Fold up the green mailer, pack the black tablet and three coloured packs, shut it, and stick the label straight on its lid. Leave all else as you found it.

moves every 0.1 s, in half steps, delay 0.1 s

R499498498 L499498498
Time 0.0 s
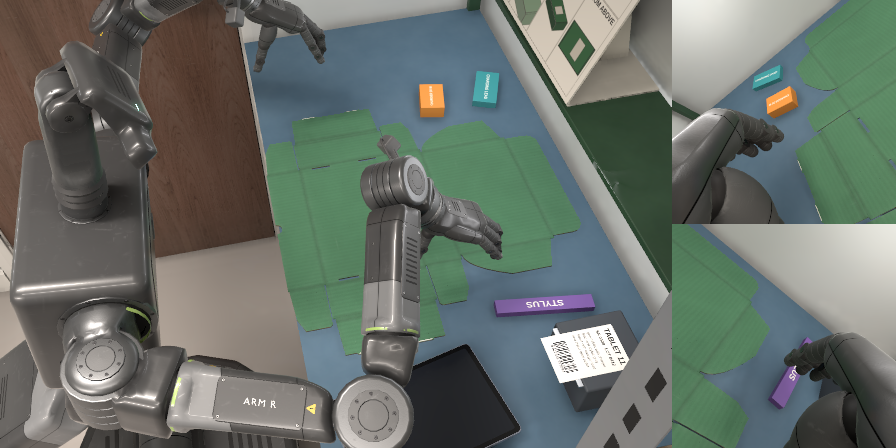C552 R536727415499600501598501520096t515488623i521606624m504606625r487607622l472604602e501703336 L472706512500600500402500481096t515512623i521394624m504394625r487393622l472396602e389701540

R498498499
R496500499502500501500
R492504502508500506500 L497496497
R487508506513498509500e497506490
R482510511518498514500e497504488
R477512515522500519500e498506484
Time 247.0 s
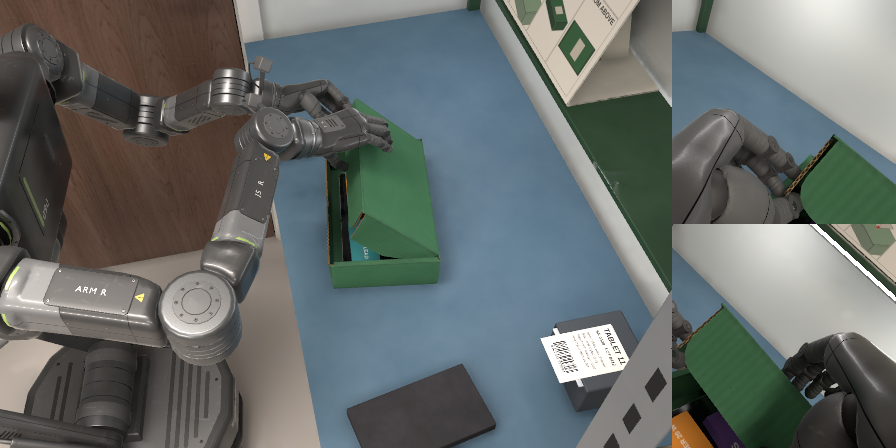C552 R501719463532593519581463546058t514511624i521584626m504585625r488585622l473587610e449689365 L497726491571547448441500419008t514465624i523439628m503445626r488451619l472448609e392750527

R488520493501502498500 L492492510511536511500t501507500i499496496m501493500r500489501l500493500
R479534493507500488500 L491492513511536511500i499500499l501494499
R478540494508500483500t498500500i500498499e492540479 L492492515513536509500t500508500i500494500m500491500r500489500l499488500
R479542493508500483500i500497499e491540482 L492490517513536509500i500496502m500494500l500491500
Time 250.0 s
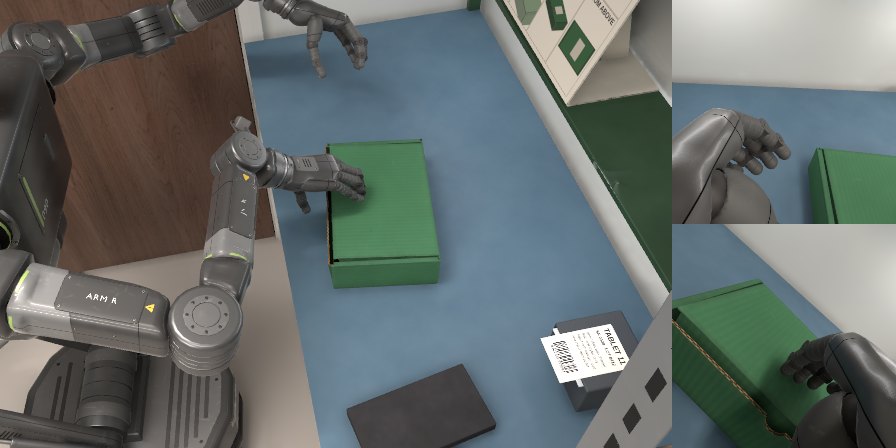C552 R487742457520598507593479529083t515497624i521595626m504596625r488596622l473594607e447702368 L496711514522569431405499469060t515491625i521416626m504416625r487415622l473413609e395718557

R498500499
Rm501499500
Rm501498501
Rm501497501
hold
R496488499
R489464499m501496500e506476500
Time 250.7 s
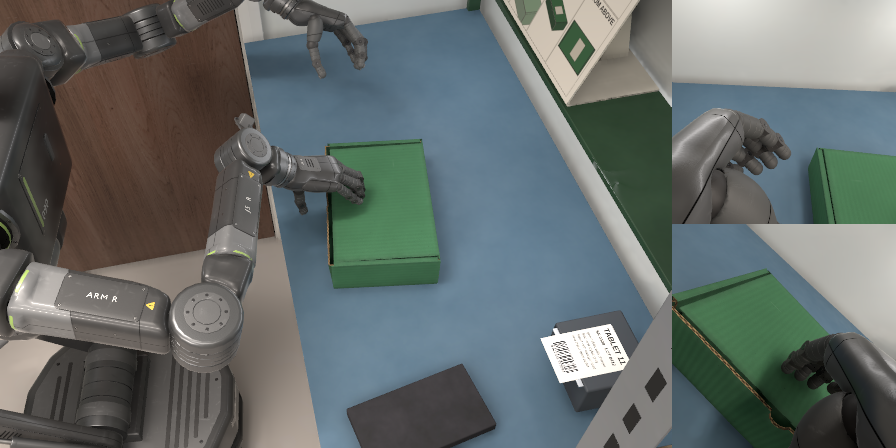C552 R487743457516599506594483529085t515497624i521597626m504598625r488596622l473594607e447702369 L496711514522569431405499469060t515491625i521416626m504416625r487415622l473413609e395718557

R487440499m501498500
R487432499m500500499
R490448501m499501500
R494474500
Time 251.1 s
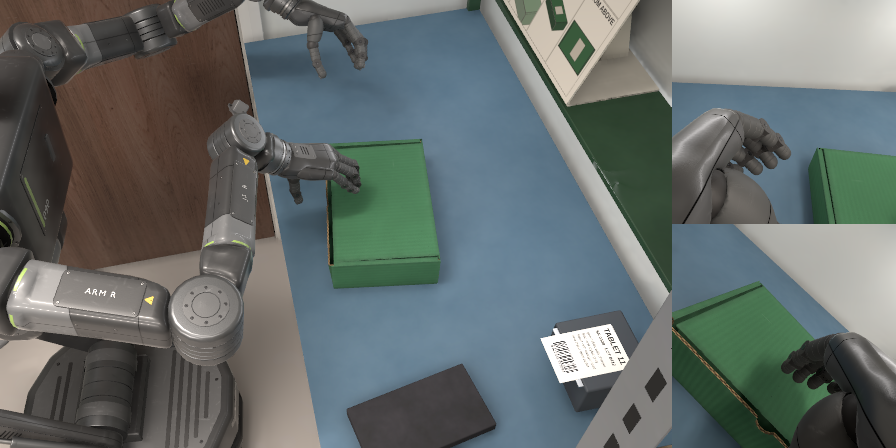C552 R485734458516599506594483529084t515497624i521597626m505595625r488596622l473594607e449696369 L496711514522569431405499469060t515491625i521416626m504416625r487415622l473413609e395719557

hold
hold
hold
L481500493512510497500
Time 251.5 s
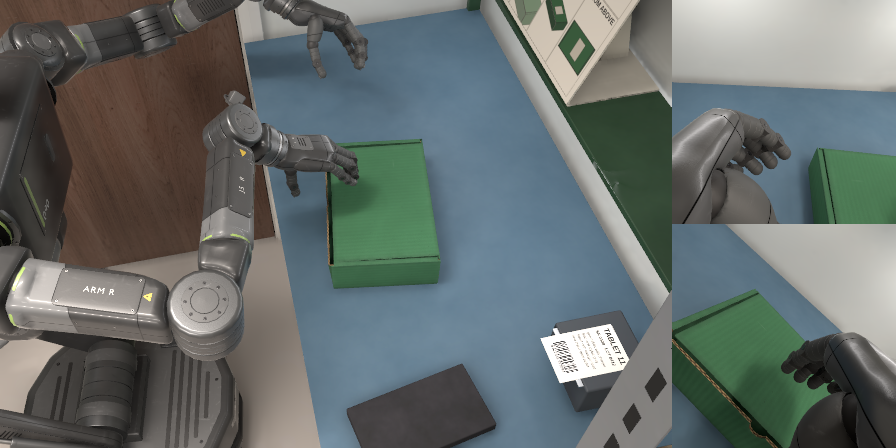C552 R484731458516599505594483529084t515497624i521597626m504596625r488596622l473594607e449695369 L496711514522569431405499469060t515491625i521416626m504416625r487415622l473413609e395719557

L467504486523520494500
L458506483529524492500
L458506483529526492500
L460508482529526492500
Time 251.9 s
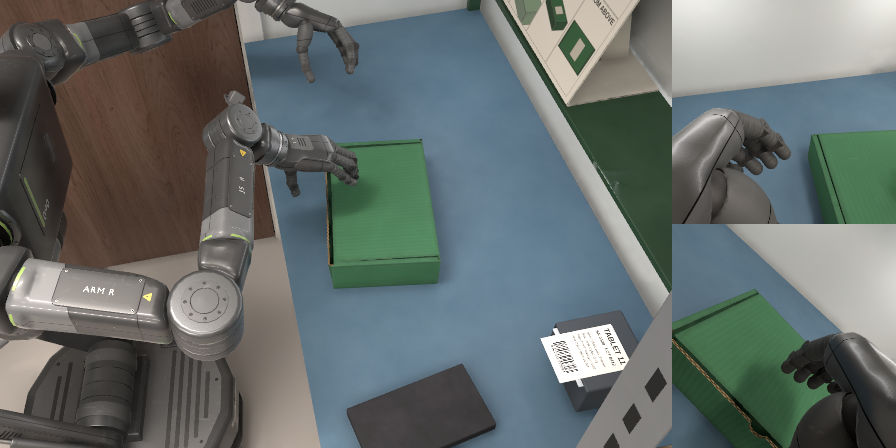C552 R484731458516599506594483529084t515497624i521597626m504596625r488596622l473594607e449695369 L490712512516578440402507482060t515491625i521416626m504416625r487415622l473413609e393717559

L462508481529526492500
L461508480529526492500
L459508480529526492500
L459510480527526493500
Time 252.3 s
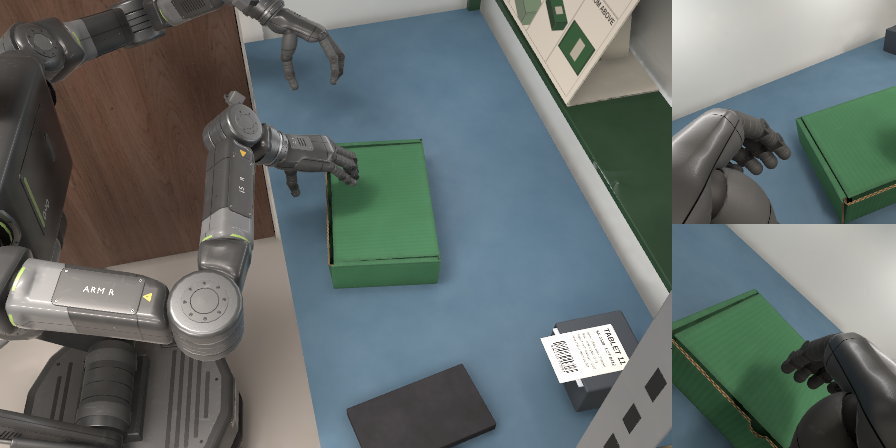C552 R484731458516599506594483529084t515497624i521597626m504596625r488596622l473594607e449695369 L482715508511588455401514502060t515491625i521416626m504416625r487415622l473413609e390715561

L460508482527526493500
L458508483529526494500
L458508483529524494500
L458508483527524493500
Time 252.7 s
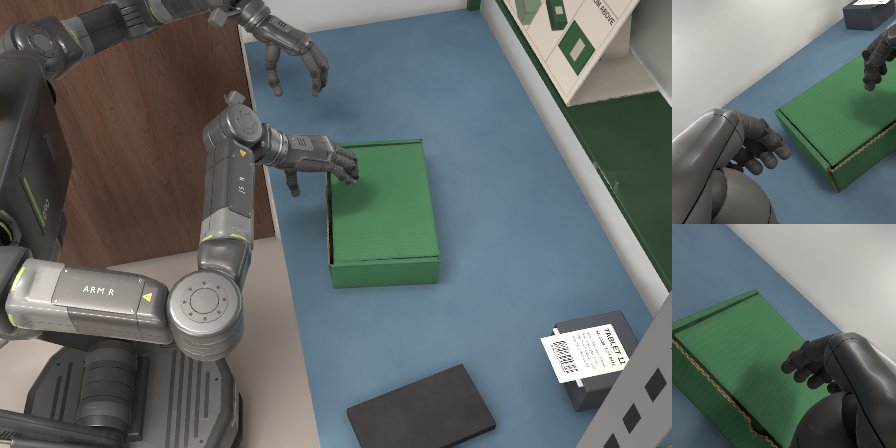C552 R484731458516599506594483529084t515497624i521597626m504596625r488596622l473594607e449695369 L473718506509595471404516523060t515491625i521416626m504416625r487415622l473413609e387713563

L457508481527526493500
L457508481529526492500
L462508481527524493500
L474504488517516495500
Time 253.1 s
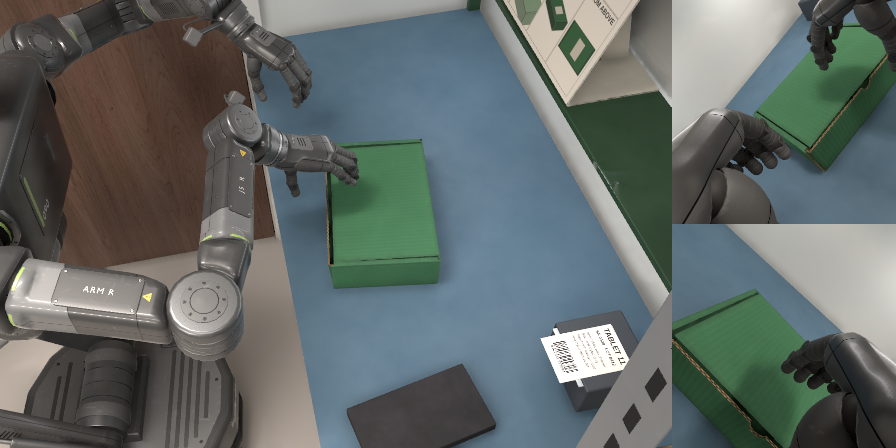C552 R484731458516599506594483529084t515497624i521597626m504596625r488596622l473594607e449695369 L465720503511599489411515543060t515491625i521416626m504416625r487415622l473413609e384710565

hold
L497498497
hold
hold
B499497504
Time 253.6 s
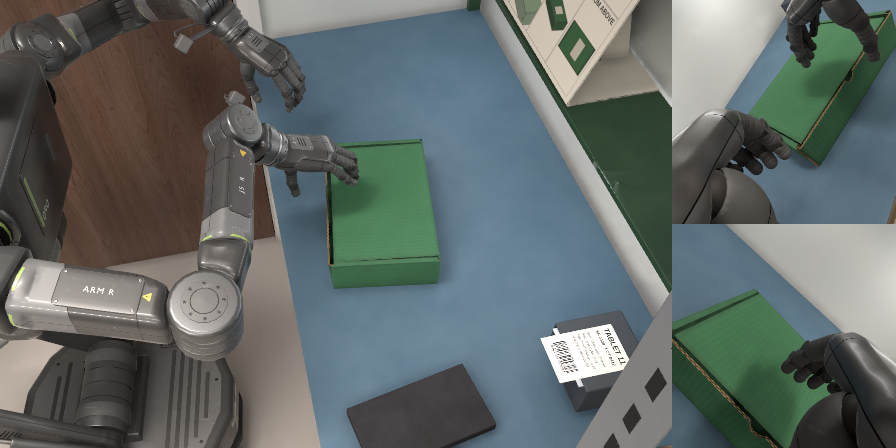C552 R484731458516599505594483529084t515497624i521597626m504596625r488596622l473594607e449695369 L463721502512599493413514548060t515491625i521416626m504416625r487415622l473413609e384709565

B495489516
B490478533
B486468549
B483461560
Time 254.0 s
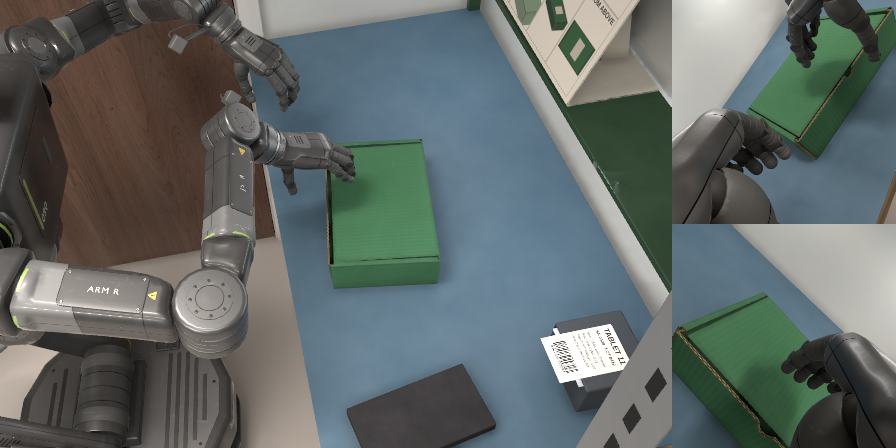C552 R482731460515599506593484534084t515497624i521597626m504596625r488596622l473594607e450695369 L458721503512599493411514543060t515491625i521416626m504416625r487415622l473413609e376709562

R496496495 B482457565
B482456565
B483460561
B486467550
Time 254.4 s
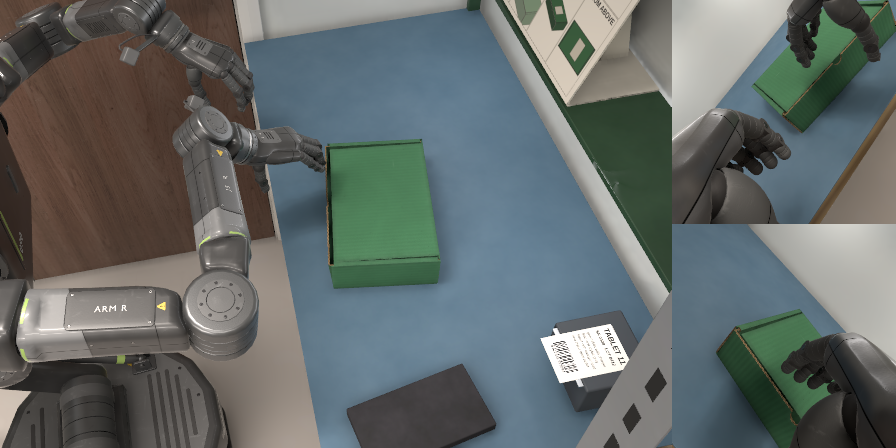C552 R468730463514599509585483551084t515497624i521597626m504596625r488596622l473594607e455695369 L437720501513599496404514526060t515491625i521416626m504416625r487415622l473413609e346709545

B490476537
B495487519
hold
hold
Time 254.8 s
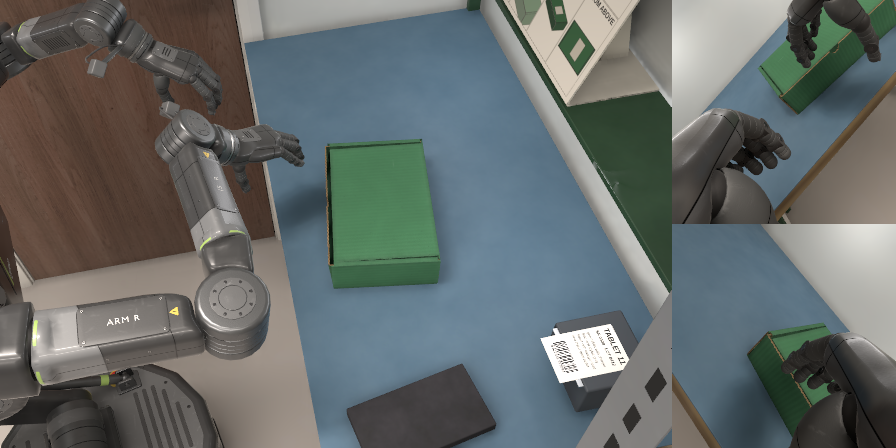C552 R460730465513599511578483560084t515497624i521597626m504596625r488596622l473594607e458695370 L425720499514599498402514515060t515491625i521416626m504416625r487415622l473413609e329709532

hold
hold
hold
hold
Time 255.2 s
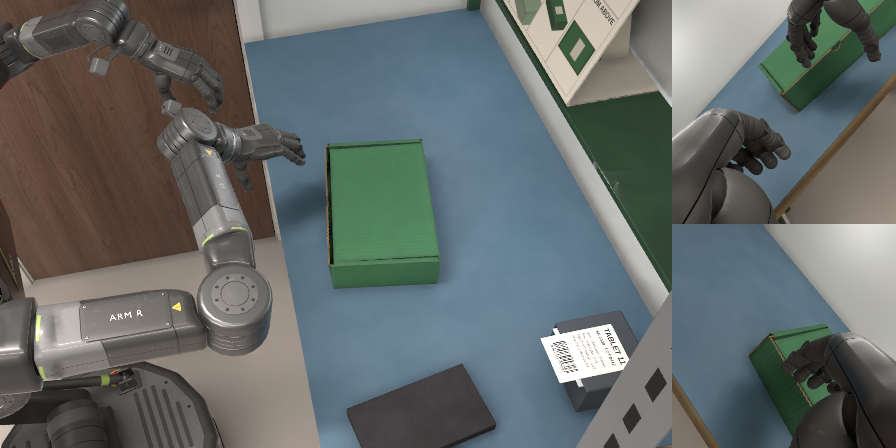C552 R461731466513599510578483560084t515497624i521597626m504596625r488596622l473594607e458695370 L426721500514599498402514515060t515491625i521416626m504416625r487415622l473413609e329709532

hold
hold
hold
hold
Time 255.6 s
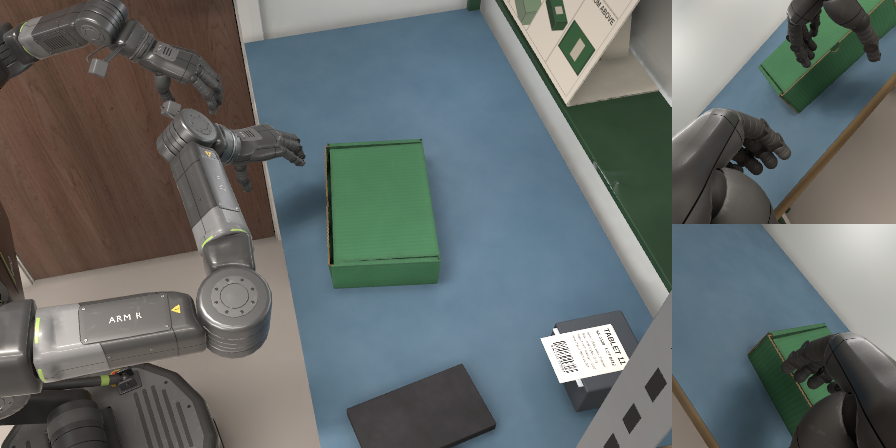C552 R461730465513599511578483560084t515497624i521597626m504596625r488596622l473594607e458695370 L426721499514599498402514515060t515491625i521416626m504416625r487415622l473413609e329709532

R504498491t500501500l499500500
R528496465504504493500t500506500i500495500m500494500r500495500l500493502
R553496438506508486500t500512500i500489500m500488500r500489500l500488502
R569496419508510483500t500512500i500489500m500488500r500489500l500488501
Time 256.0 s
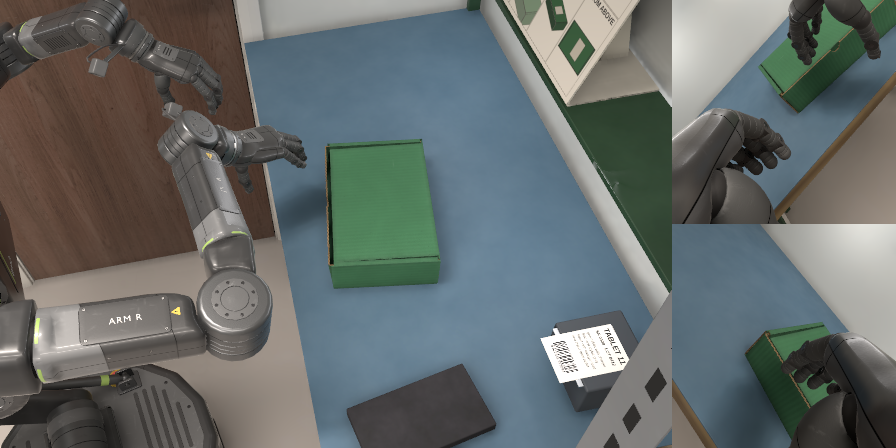C552 R463730463515598511578482559081t515499624i521595626m504595625r488595622l473591609e459695367 L425721500514599498402514515060t515491625i521416626m504416625r487415622l473413609e329709532

R574496415508508483500t500511500i500489500m500488500r500489500e506502409
R574494415507508481500t500511500i500489500m500488500r500488500l499492499e502498408
R572494414507510481500t500510500i500489500m500488500r500488500l500497499e495500408
R570496414508510483500t500510500i500489500m500495500r500493500l500497500e490502410
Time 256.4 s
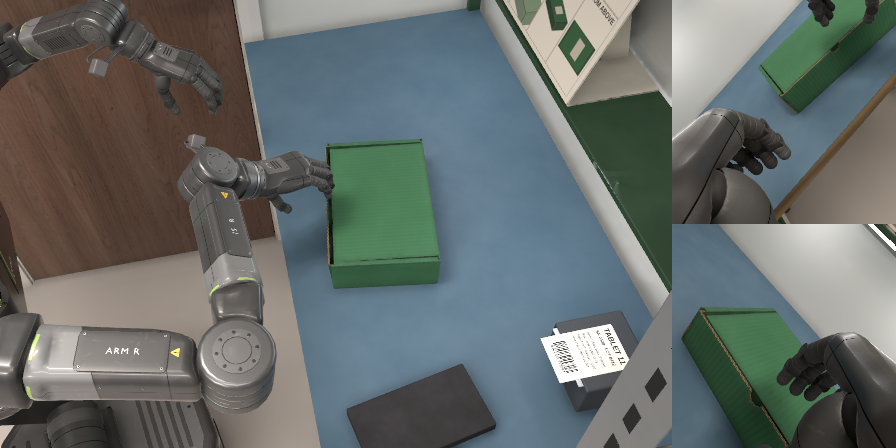C552 R478730447527595515579469553050t515514624i521580626m504578625r488580622l473577610e460696349 L426721499514599498402514515060t515491625i521416626m504416625r487415622l473413609e329709532

R570496416508510483500t500503500i500494500m500495500r500495500l500497500
R571496418507510481500t500503500i500496500r500497500
R571496418507510481500i500497500m500499500
R571498418508510483500t501511498i500494499m500497499e476502428
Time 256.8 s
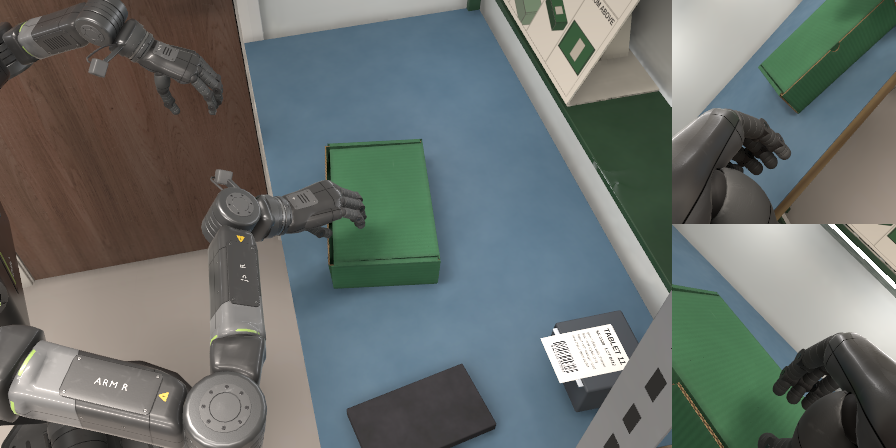C552 R493729431540590518578456545033t515521624i521570626m504570625r488571622l473572609e457697332 L425721499514599498402514515060t515491625i521416626m504416625r487415622l473413609e329709532

R571496418508510483500t500501500i500499500m500499500e475500432
R571496418507510481500t500499500i500502500e473504439
R571498418507510481500e472506443
R569496419509510481500t500499500e472506450
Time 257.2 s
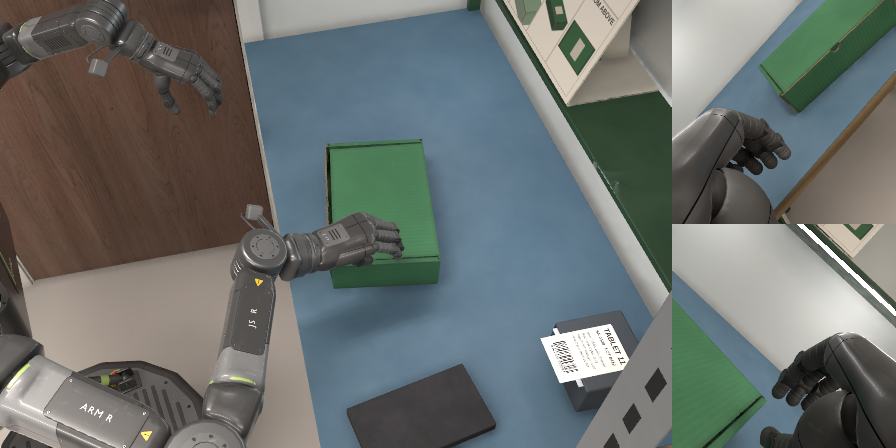C552 R509729415552584519575445538028t515525624i521568625m504569625r488570622l473572609e452698318 L426721499514599498402514515060t515491625i521416626m504416625r487415622l473413609e329709532

R569498419510508483500e473506454
R569496421508508483500e477506463
R571494420507510481500e479506470
R569494421507510481500e481508476
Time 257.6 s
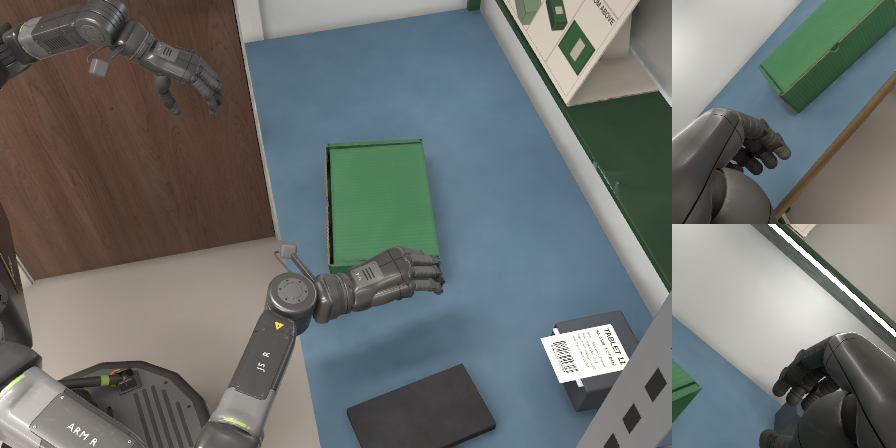C552 R524728399562575520569434530030t515524624i521569625m504569625r488570622l473572609e447699309 L426721499514599498402514515060t515491625i521416626m504416625r487415622l473413609e329709532

R569494421507510481500e485508481
R571498418507510481500
R573502420509510481500
R576514431509510481500
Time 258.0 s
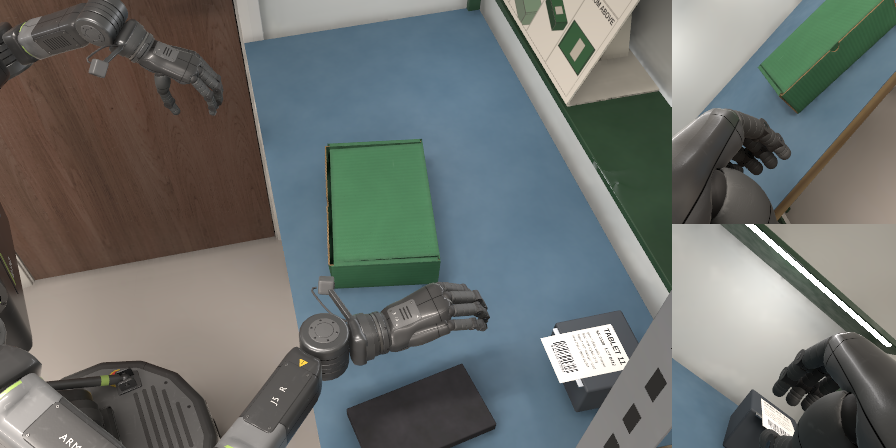C552 R539727383573566519562425522030t515524624i521569625m504569625r488570622l473572609e444701305 L426721499514599498402514515060t515491625i521416626m504416625r487415622l473413609e329709532

R573534449507510481500
R568560475507510481500e515556556
R557576497508510483500
R531554508
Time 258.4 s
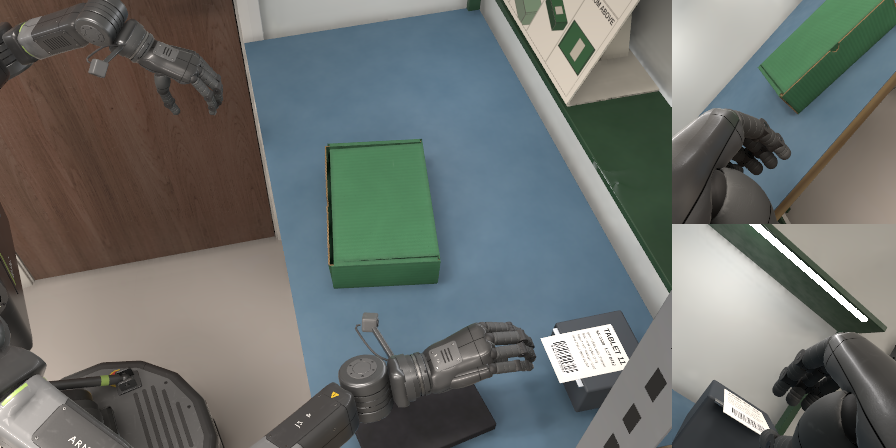C552 R555734371582555518553416513030t515524624i521569625m504569625r488570622l473572609e444710310 L426721499514599498402514515060t515491625i521416626m504416625r487415622l473413609e329709532

hold
hold
R498496499
R500498500499500498500
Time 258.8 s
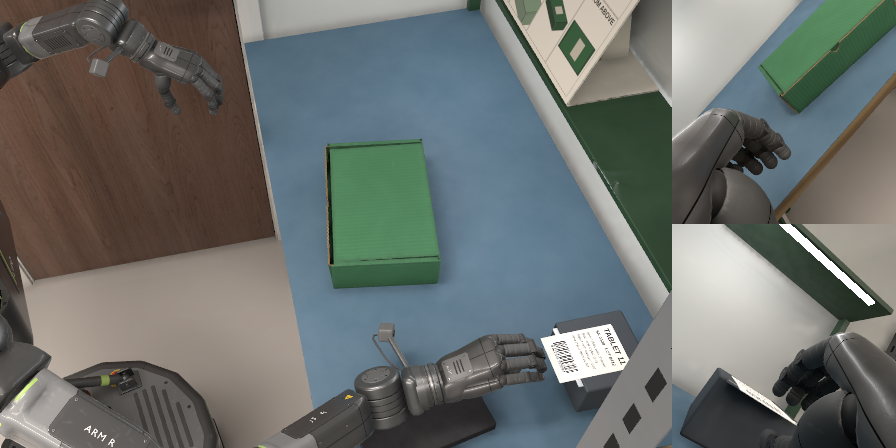C552 R559741372584551517550414510030t515524624i521569625m504569625r488570622l473572609e446715317 L426721499514599498402514515060t515491625i521416626m504416625r487415622l473413609e329709532

hold
hold
hold
hold
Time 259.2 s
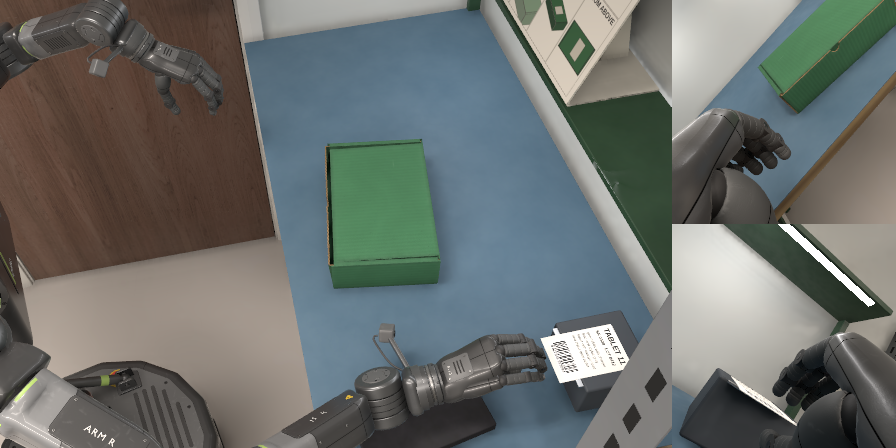C552 R560741372585551517550414510030t515524624i521569625m504569625r488570622l473572609e446715317 L426721499514599498402514515060t515491625i521416626m504416625r487415622l473413609e329709532

hold
R496496501
R495496504
hold
R498498499
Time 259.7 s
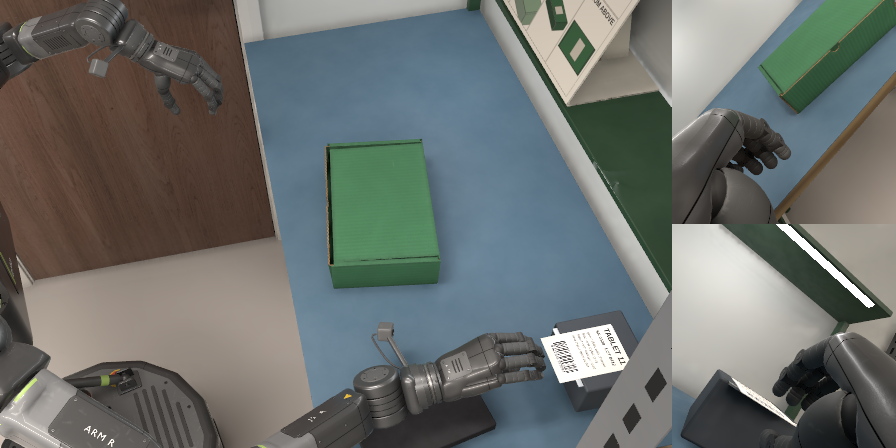C552 R559741373585551517550414510030t515524624i521569625m504569625r488570622l473572609e446715317 L426721499514599498402514515060t515491625i521416626m504416625r487415622l473413609e329709532

hold
hold
R519500503
R541502505
R543502507
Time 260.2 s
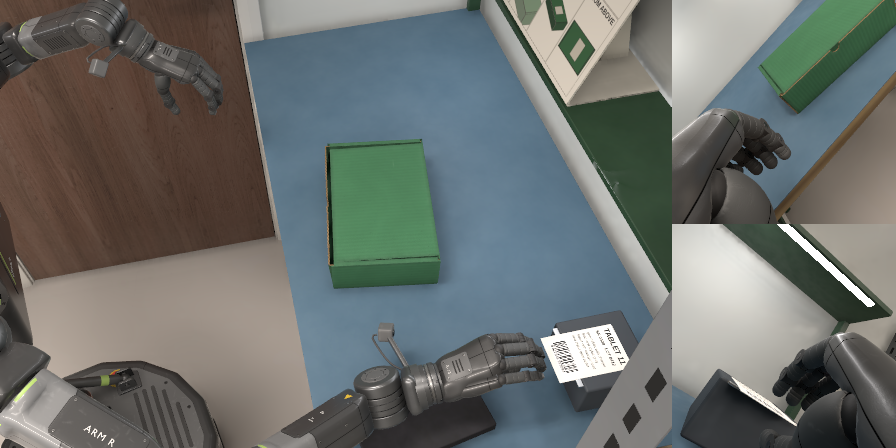C552 R560741373585551516549414510030t515524624i521569625m504569625r488570622l473572609e446715318 L426721499514599498402514515060t515491625i521416626m504416625r487415622l473413609e329709532

R535500505
R530498504
R528496505
R517498502
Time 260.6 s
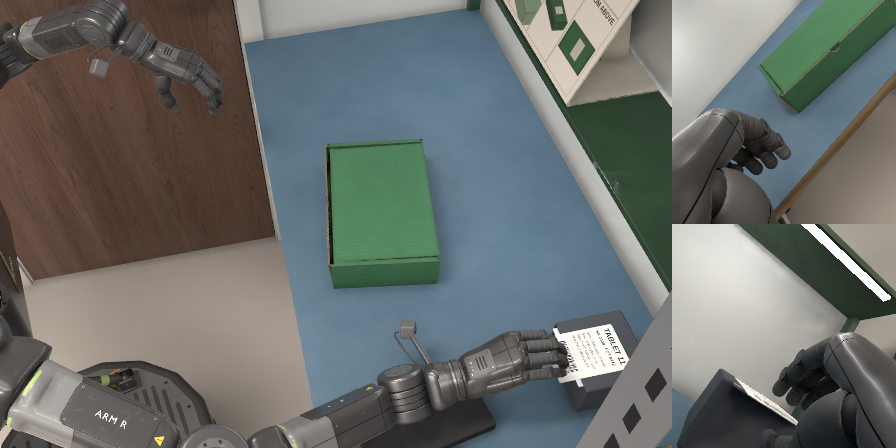C552 R569742374585551517549414510030t515524624i521569625m504569625r488570622l473572609e450716328 L426721499514599498402514515060t515491625i521416626m504416625r487415622l473413609e329709532

hold
hold
Rt500502500i500497500m500497500r500497500l500497500
Rt500504500i500495500m500495500r500495500l500495500
Ri500494500m500495500r500494500l500495500
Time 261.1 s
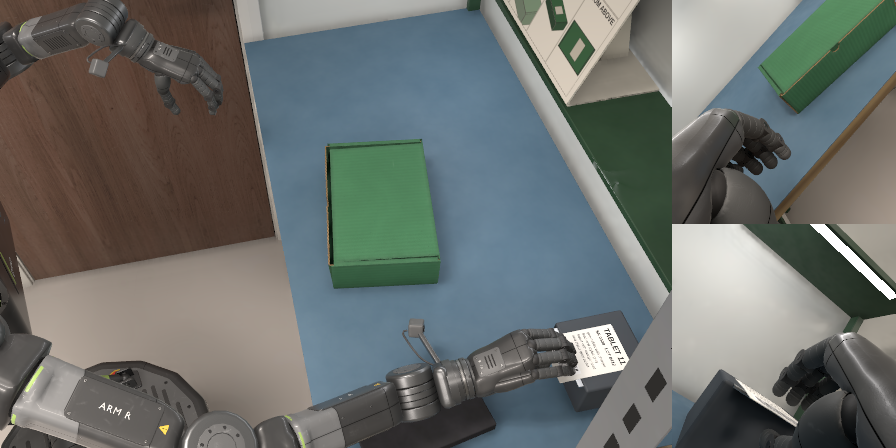C552 R571742374585551517549414510029t515524624i521569625m504569625r488570622l473572609e451716331 L426721499514599498402514515060t515491625i521416626m504416625r487415622l473413609e329709532

Rt500504500i500494500m500495500r500494500l500495500
Rt500503500i500494500m500495500r500494500l500495500
Rt500503500i500494500m500495500r500494500l500495500
Rt500503500i500494500m500494500r500494500l500495500
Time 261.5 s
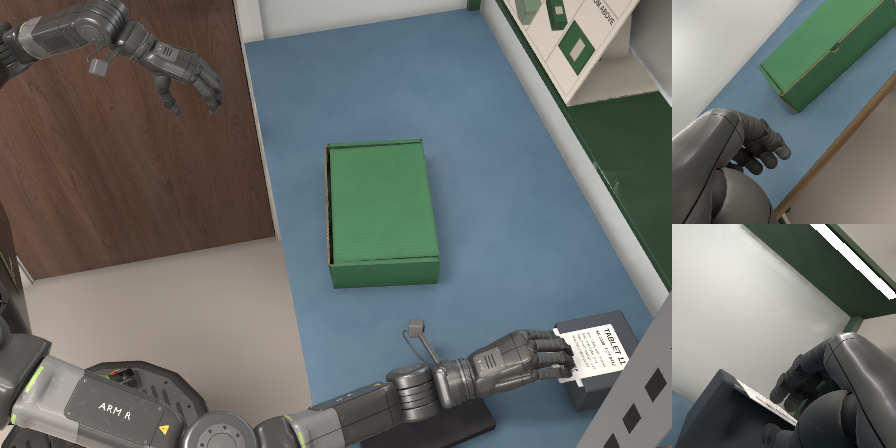C552 R571742374585551517549414510016t515530624i521561626m504561626r488562622l473564609e451716331 L426721499514599498402514515060t515491625i521416626m504416625r487415622l473413609e329709532

Rt500504500i500494500m500494500r500494500l500495500
Rt500504501i500494500m500494500r500494500l500495500
Rt500504500i500498499m500494499r500495500l500495500
Rt500505500m500500499l500495500
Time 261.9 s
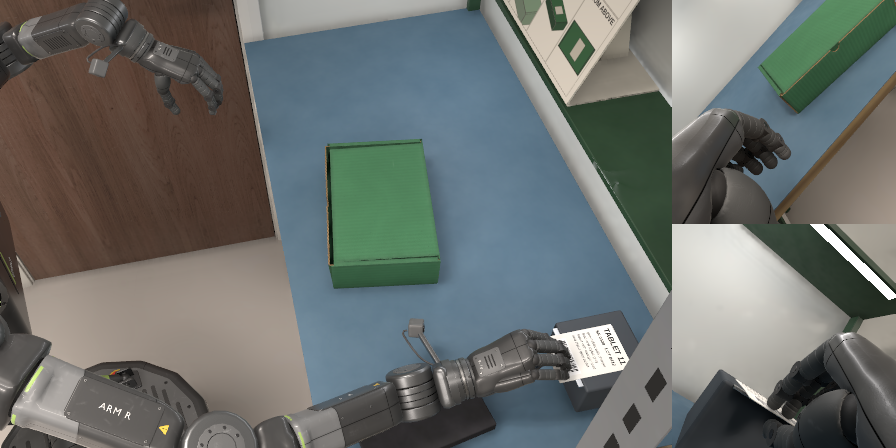C552 R571741374585550517549414510006t515533624i521555626m504555626r488554622l472558609e451716331 L426721499514599498402514515060t515491625i521416626m504416625r487415622l473413609e329709532

Rt500506500i500500499
Rt500506500
Rt500502499i500498500m500498500r500498499l500497500
Rt500505498i500496499m500496499
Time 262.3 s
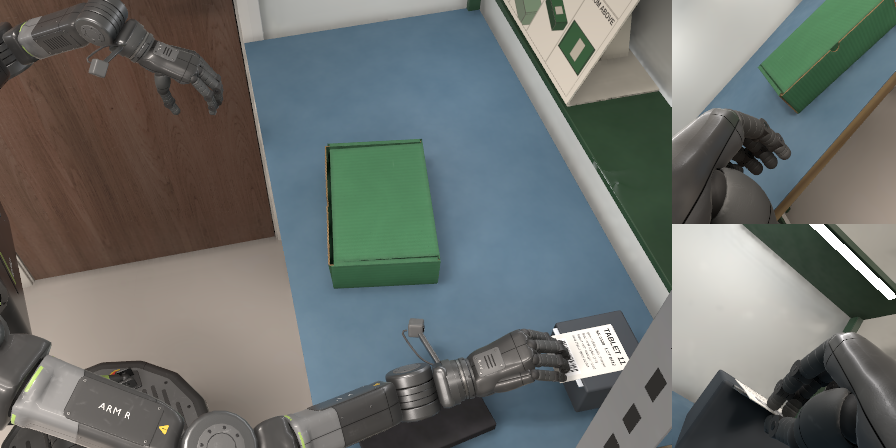C552 R571742374585550516549414510002t515538625i521555626m504555625r488552622l472553609e451716331 L426721499514599498402514515060t515491625i521416626m504416625r487415622l473413609e329709532

hold
Rt500507498i500495499m501496499l500498500
hold
R491484498
R480460495i499496498
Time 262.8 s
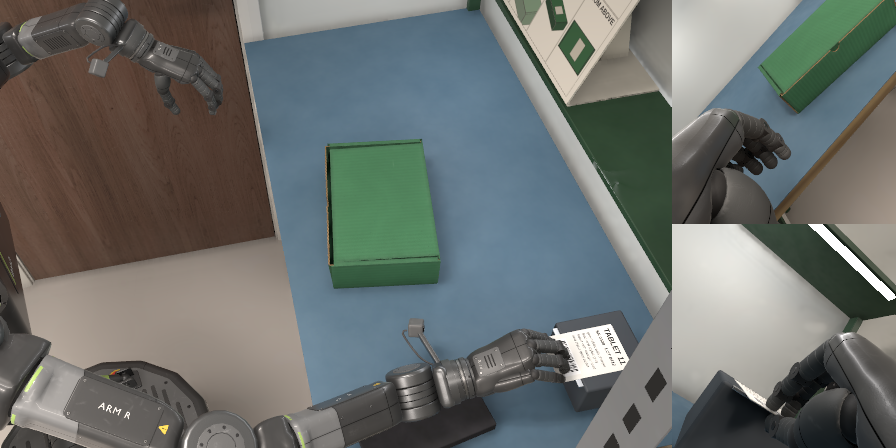C552 R571741374585550516549414510001t515538625i521553626m504554626r488552622l472550609e451716331 L425721499514599498402514515060t515491625i521416626m504416625r487415622l473413609e329709532

R456444491e483478430
R427442485e473474408
R421442484e470470413
R432432488e474464428
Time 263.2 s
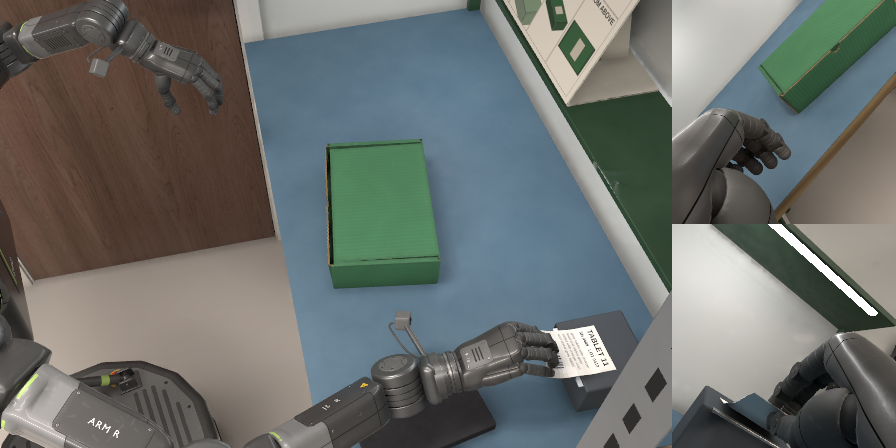C552 R563732373585550516549414510000t515540624i521552625m504552626r488550621l472549609e448712318 L426721499514599498402514515060t515491625i521416626m504416625r487415622l473413609e329709532

R449416497e484458448
R462412514502502499500e494462471
R465430539t501504499e505476496
R460460565500504500500e515490519
